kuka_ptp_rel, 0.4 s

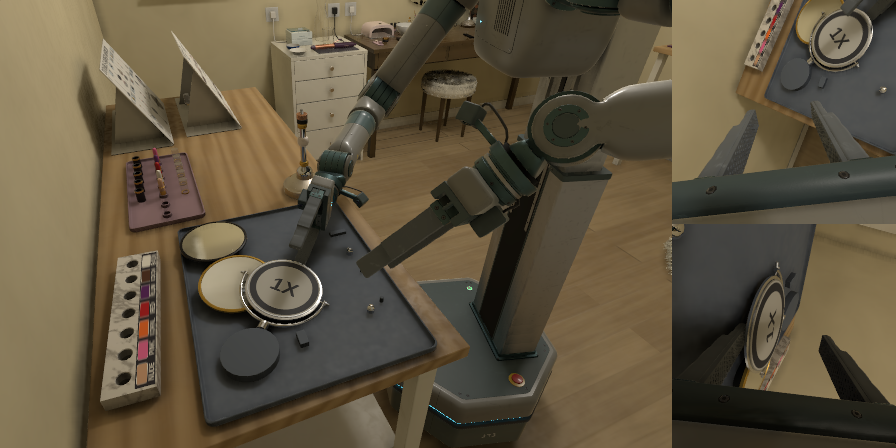R joints 32 7 -72 80 -147 13 -101, 566 264 67, 39 87 -31, -4 35 94, 95. L joints 89 106 -113 133 -136 34 0, 454 505 252, 70 -10 -71, -57 -68 -46, 70. Torso joints 844. Base. Camera 561 920 614, -9 -81 -58, -99 11 0

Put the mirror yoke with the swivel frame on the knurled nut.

R: PTP_REL {A1 0.19, A2 0.31, A3 -0.12, A4 0.23, A5 0.30, A6 0.06, A7 0.03}
R: GRIP(62.0)
